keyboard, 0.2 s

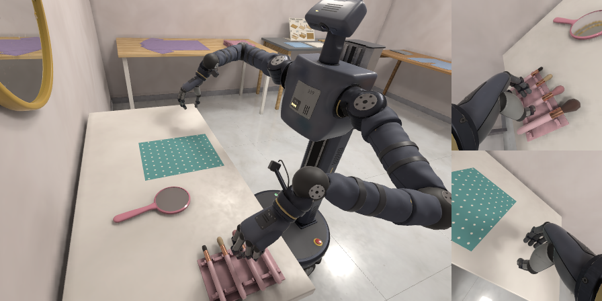R -132 482 1047, 2 100 -5, -91 0 -41, 39, tips 15 20 125, 21 74 125, 4 74 126, -12 75 122, -27 77 109. L 97 517 335, 0 100 0, 92 0 38, 27, tips 15 -26 125, 24 -68 125, 6 -67 125, -10 -40 66, -21 -39 60. Base. Camera 1382, 4 57 82, 100 -8 0

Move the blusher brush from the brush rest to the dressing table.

L> d1 f10
